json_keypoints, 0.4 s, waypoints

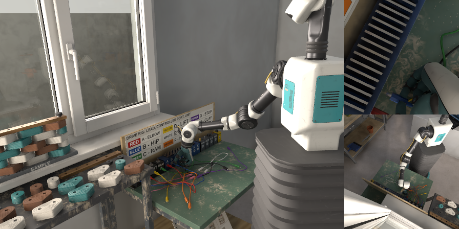R 478 -457 33, 63 29 -72, -52 -54 -67, 0, tips 17 36 106, 19 57 108, 6 44 63, -10 42 56, -22 41 51. Base. Camera 469 944 783, 1 -95 -30, -100 0 -4
{"arm": {"points": [402.3, -491.9, 119.2, 483.2, -452.0, 39.4, 472.8, -462.7, 26.1], "thumb": [17.4, 36.5, 106.0], "index": [18.5, 57.2, 108.2], "middle": [6.4, 44.4, 63.3], "ring": [-9.7, 42.4, 56.4], "little": [-21.8, 41.4, 51.2]}, "base": [0.0, 0.0, 0.000]}

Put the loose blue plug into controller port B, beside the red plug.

{"arm": {"points": [410.9, -499.8, 118.9, 491.9, -460.1, 39.1, 481.6, -470.8, 25.8], "thumb": [21.3, 59.2, 90.0], "index": [23.5, 35.4, 92.4], "middle": [6.5, 44.5, 63.3], "ring": [-9.8, 41.8, 56.9], "little": [-21.2, 40.5, 51.6]}, "base": [0.1, 0.1, -0.001]}
